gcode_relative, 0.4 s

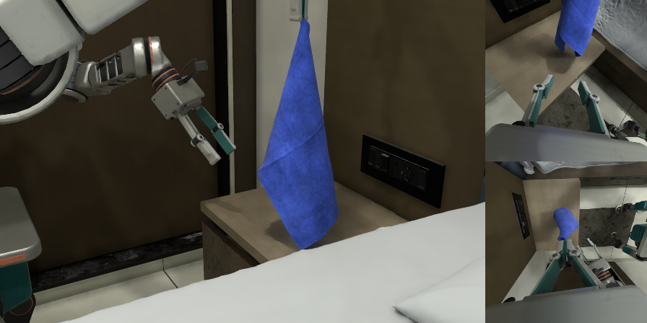R 760 -122 483, 0 0 -100, -98 -18 0, 1. L 651 13 184, 39 -55 -74, -82 -57 0, 60. Camera 140 -1033 588, 45 82 -35, 88 -48 -1

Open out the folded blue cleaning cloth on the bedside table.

T1 G91 G1 X0.0 Y0.0 Z0.0 A0.0 B0.0 C0.0 S0.0
